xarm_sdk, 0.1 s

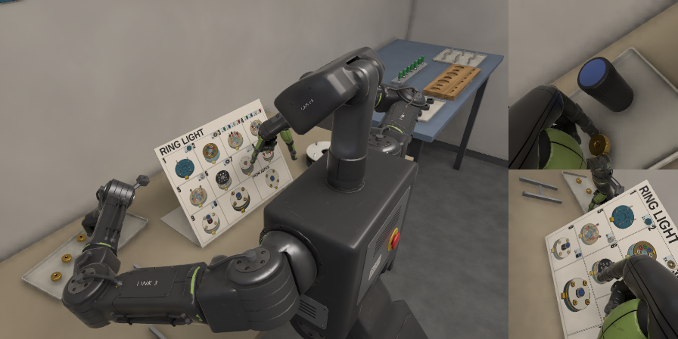R 328 -230 1040, 0 2 -100, 71 71 1, 72, tips 15 -12 123, 15 105 124, 7 44 75, -10 40 67, -21 39 59. L 635 137 859, 0 0 -100, -99 -13 0, 10, tips 15 -29 125, 15 -64 126, 6 -44 71, -10 -40 63, -21 -39 57. Base. Camera -190 530 1614, 51 -66 -55, -80 -60 -2
right.set_servo_cartesian([328.3, -230.5, 1040.0, 179.4, -0.8, 135.0])
right.set_gripper_position(634)
right.move_thumb(15.3, -12.0, 123.0)
right.move_index(14.9, 105.4, 123.6)
right.move_middle(6.6, 43.8, 74.9)
right.move_ring(-10.3, 39.9, 66.5)
right.move_little(-21.1, 38.7, 59.4)
left.set_servo_cartesian([634.5, 136.9, 859.3, -179.8, -0.1, -82.3])
left.set_gripper_position(87)
left.move_thumb(14.8, -29.1, 124.6)
left.move_index(15.0, -63.9, 125.8)
left.move_middle(6.2, -43.9, 71.4)
left.move_ring(-10.1, -39.9, 63.0)
left.move_little(-20.9, -39.0, 56.7)
base.move(0.0, 0.0, 0.0)

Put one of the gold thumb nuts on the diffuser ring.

right.set_servo_cartesian([328.5, -230.5, 1039.9, 179.5, -0.7, 135.0])
right.set_gripper_position(635)
right.move_thumb(15.8, -12.1, 122.9)
right.move_index(14.7, 105.7, 124.2)
right.move_middle(6.6, 43.7, 74.8)
right.move_ring(-10.4, 39.9, 66.5)
right.move_little(-20.9, 38.7, 59.3)
left.set_servo_cartesian([634.5, 136.0, 862.2, -179.9, -0.1, -82.3])
left.set_gripper_position(0)
left.move_thumb(15.8, -36.1, 122.6)
left.move_index(16.0, -54.1, 123.9)
left.move_middle(6.2, -43.9, 69.0)
left.move_ring(-10.1, -40.0, 60.7)
left.move_little(-20.0, -38.9, 54.5)
base.move(0.0, 0.1, 0.0)
